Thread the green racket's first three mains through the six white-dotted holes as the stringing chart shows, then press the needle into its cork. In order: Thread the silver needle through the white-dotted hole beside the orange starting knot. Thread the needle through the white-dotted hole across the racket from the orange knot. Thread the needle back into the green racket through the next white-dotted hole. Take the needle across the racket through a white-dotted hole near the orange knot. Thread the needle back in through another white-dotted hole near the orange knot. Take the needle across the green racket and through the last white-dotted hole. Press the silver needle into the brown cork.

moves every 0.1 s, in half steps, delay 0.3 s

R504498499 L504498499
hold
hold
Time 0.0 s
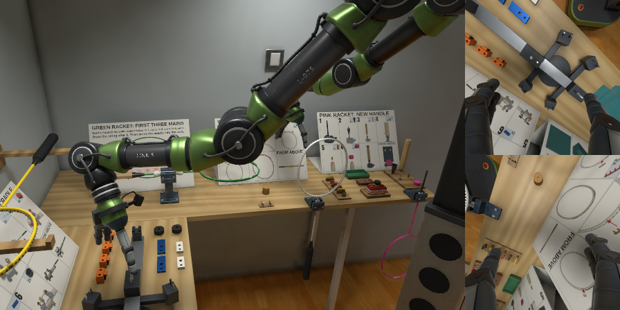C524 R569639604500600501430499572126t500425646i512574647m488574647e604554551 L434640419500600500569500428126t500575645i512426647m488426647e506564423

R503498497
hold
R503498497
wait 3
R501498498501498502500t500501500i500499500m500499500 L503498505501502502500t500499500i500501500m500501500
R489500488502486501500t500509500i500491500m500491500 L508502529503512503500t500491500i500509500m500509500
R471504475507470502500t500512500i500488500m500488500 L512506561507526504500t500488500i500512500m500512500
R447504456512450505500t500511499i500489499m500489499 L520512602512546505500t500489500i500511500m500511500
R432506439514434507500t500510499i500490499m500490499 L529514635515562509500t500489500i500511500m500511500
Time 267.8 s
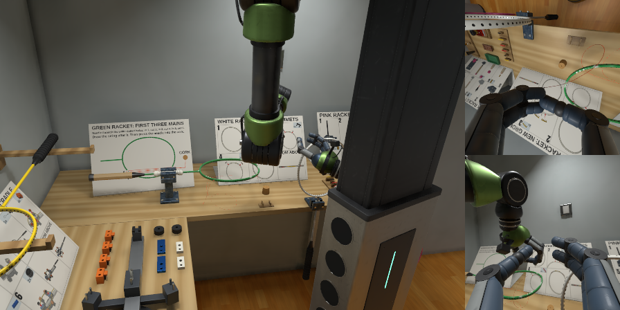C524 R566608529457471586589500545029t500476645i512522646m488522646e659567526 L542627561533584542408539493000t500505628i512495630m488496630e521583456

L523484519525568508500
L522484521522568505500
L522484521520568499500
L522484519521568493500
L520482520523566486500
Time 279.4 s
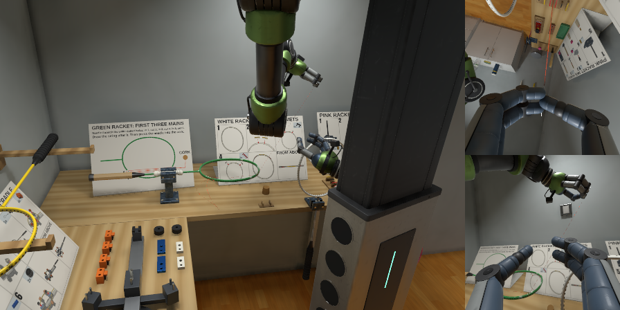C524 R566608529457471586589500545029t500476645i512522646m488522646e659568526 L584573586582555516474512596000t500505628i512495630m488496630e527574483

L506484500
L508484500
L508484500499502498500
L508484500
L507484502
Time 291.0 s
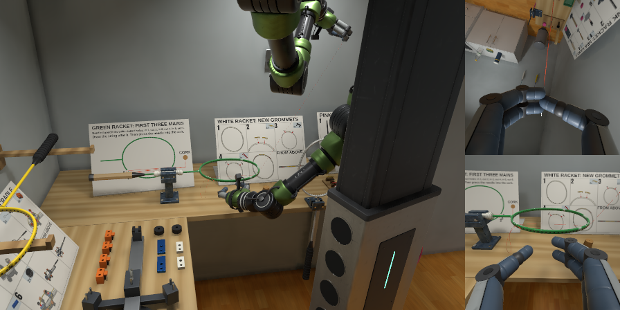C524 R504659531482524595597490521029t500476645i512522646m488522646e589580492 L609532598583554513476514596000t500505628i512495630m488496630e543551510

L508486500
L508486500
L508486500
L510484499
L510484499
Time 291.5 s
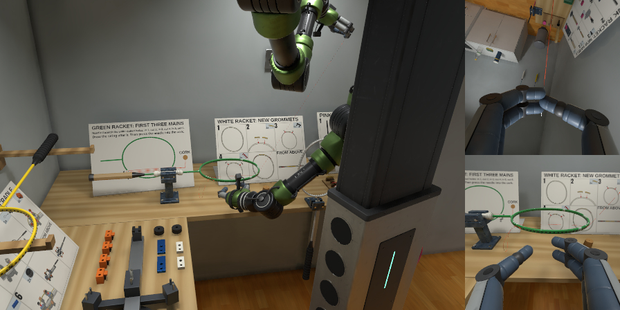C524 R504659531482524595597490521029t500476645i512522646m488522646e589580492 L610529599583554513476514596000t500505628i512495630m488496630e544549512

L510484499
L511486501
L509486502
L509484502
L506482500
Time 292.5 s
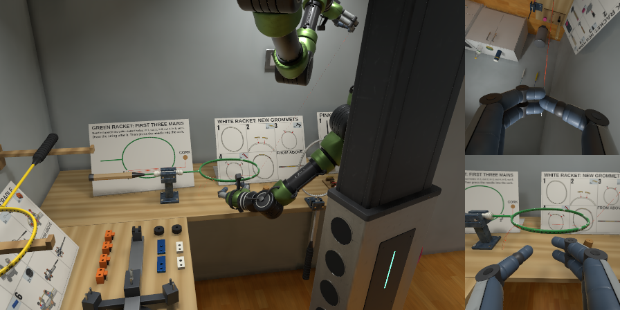C524 R504659531482524595597490521029t500476645i512522646m488522646e589580492 L614524600583554513476514596000t500505628i512495630m488496630e547544514

L506486500
L506486500
L506486500
L506486500
L508486500
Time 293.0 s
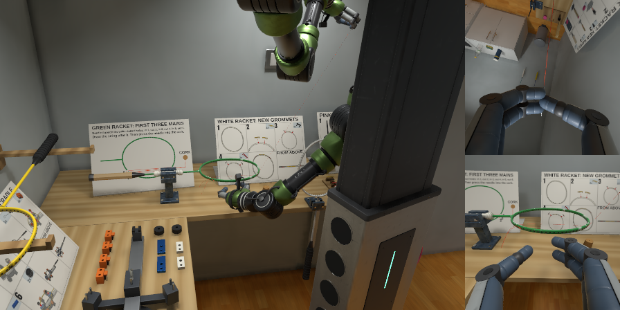C524 R504659531482524595597490521029t500476645i512522646m488522646e589580492 L615521601583554513476514596000t500505628i512495630m488496630e548542515

L508484500
L508484500
L509482502
L499498496
hold
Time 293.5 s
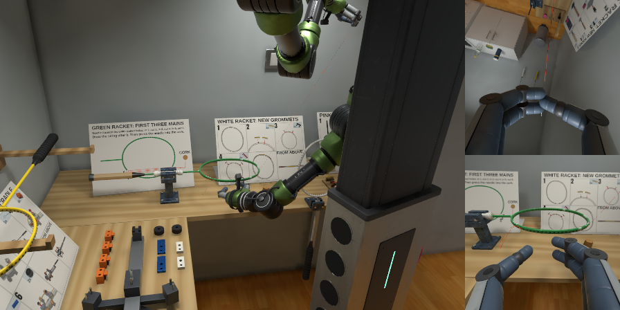C524 R504659531482524595597490521029t500476645i512522646m488522646e589580492 L617519602583554513476514596000t500505628i512495630m488496630e549540516

hold
hold
L501500496
hold
hold
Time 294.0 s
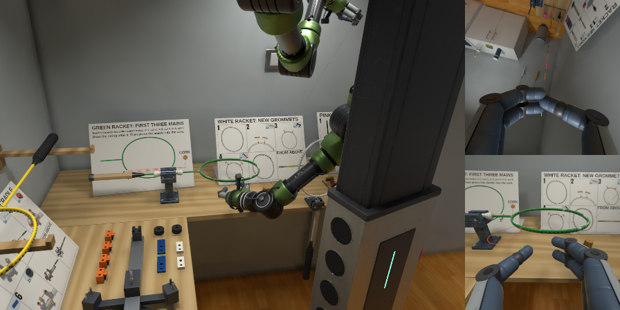C524 R504659531482524595597490521029t500476645i512522646m488522646e589580492 L617518602583554513476514596000t500505628i512495630m488496630e549539517

hold
hold
hold
hold
hold
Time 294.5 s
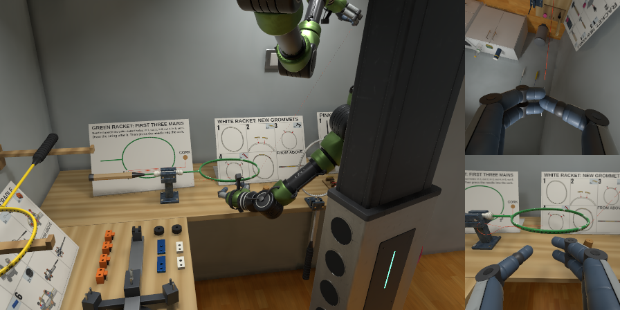C524 R504659531482524595597490521029t500476645i512522646m488522646e589580492 L617518602583554513476514596000t500505628i512495630m488496630e549540517

hold
hold
hold
hold
hold
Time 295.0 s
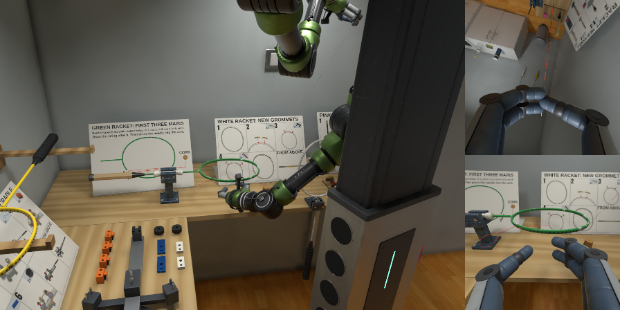C524 R504659531482524595597490521029t500476645i512522646m488522646e589580492 L617518602583554513476514596000t500505628i512495630m488496630e549540517

hold
hold
hold
hold
hold
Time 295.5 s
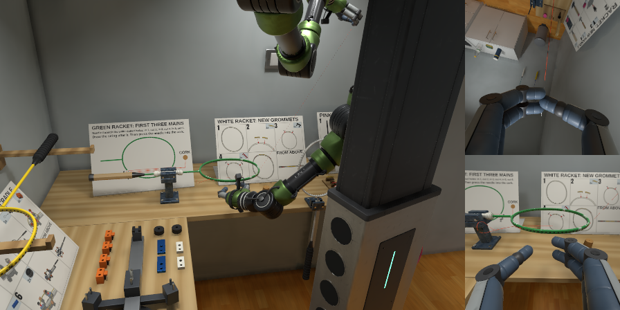C524 R504659531482524595597490521029t500476645i512522646m488522646e589580492 L617518602583554513476514596000t500505628i512495630m488496630e549540517

hold
hold
hold
hold
hold
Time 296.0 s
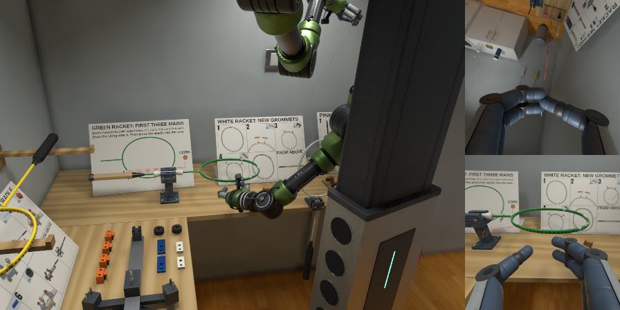C524 R504659531482524595597490521029t500476645i512522646m488522646e589580492 L617518602583554513476514596000t500505628i512495630m488496630e549540517

hold
hold
hold
hold
hold
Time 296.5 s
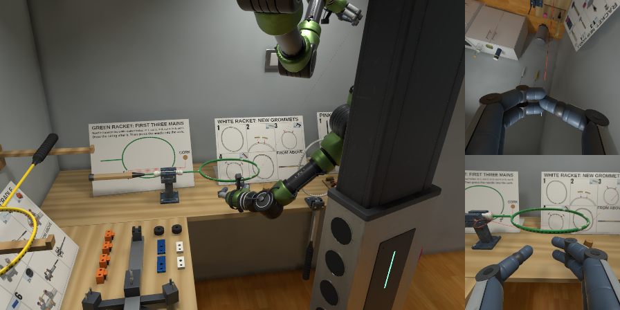C524 R504659531482524595597490521029t500476645i512522646m488522646e589580492 L617518602583554513476514596000t500505628i512495630m488496630e549540517

hold
hold
hold
hold
hold
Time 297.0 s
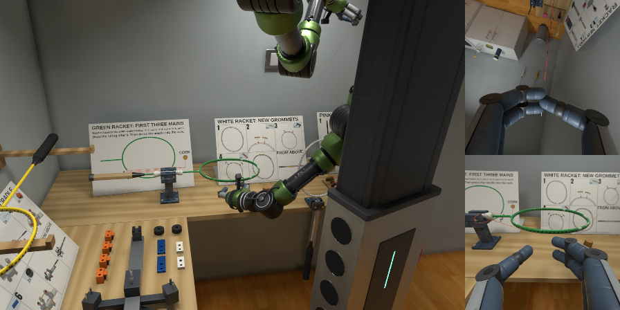C524 R504659531482524595597490521029t500476645i512522646m488522646e589580492 L617518602583554513476514596000t500505628i512495630m488496630e549540517

hold
hold
hold
hold
hold
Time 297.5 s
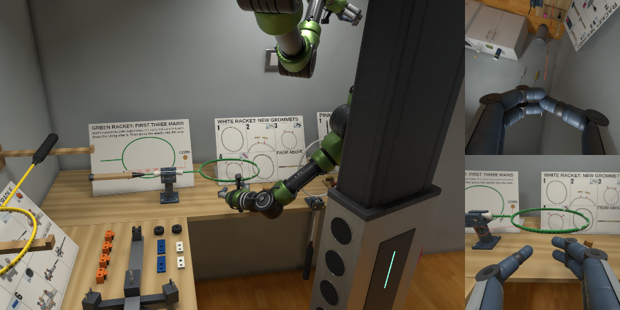C524 R504659531482524595597490521029t500476645i512522646m488522646e589580492 L617518602583554513476514596000t500505628i512495630m488496630e549540517

hold
hold
hold
hold
hold
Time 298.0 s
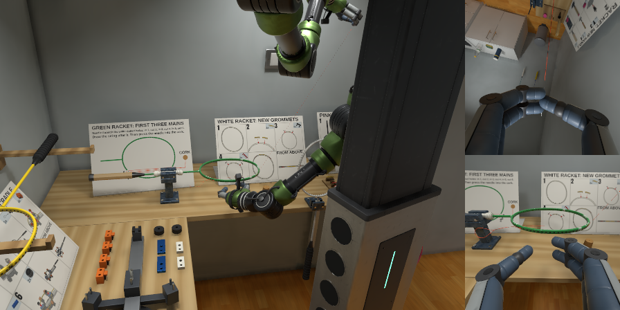C524 R504659531482524595597490521029t500476645i512522646m488522646e589580492 L617518602583554513476514596000t500505628i512495630m488496630e549540517

hold
hold
hold
hold
hold
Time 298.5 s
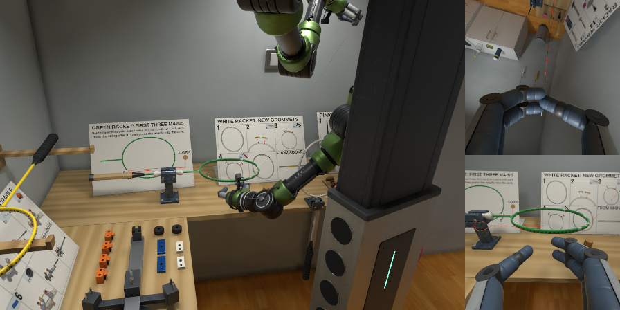C524 R504659531482524595597490521029t500476645i512522646m488522646e589580492 L617518602583554513476514596000t500505628i512495630m488496630e549540517

hold
hold
hold
hold
hold
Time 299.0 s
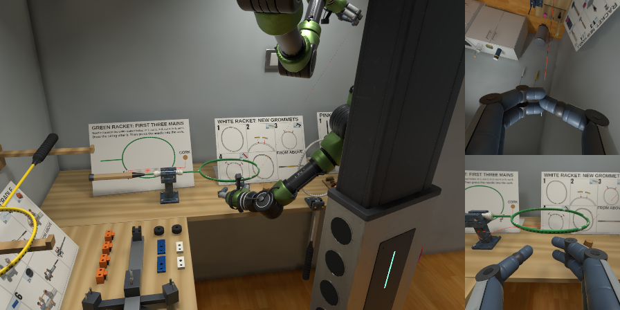C524 R504659531482524595597490521029t500476645i512522646m488522646e589580492 L617518602583554513476514596000t500505628i512495630m488496630e549540517

hold
hold
hold
hold
hold
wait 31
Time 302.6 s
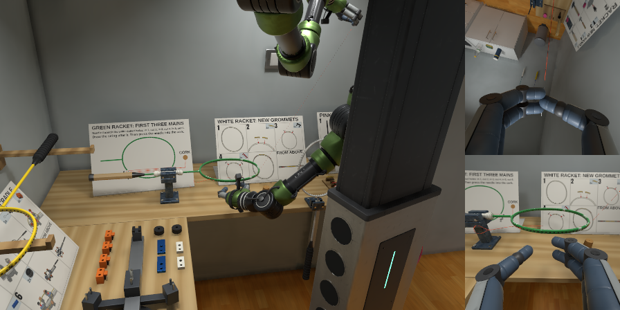C524 R504659531482524595597490521029t500476645i512522646m488522646e589580492 L617518602583554513476514596000t500505628i512495630m488496630e549540517

hold
hold
hold
hold
hold
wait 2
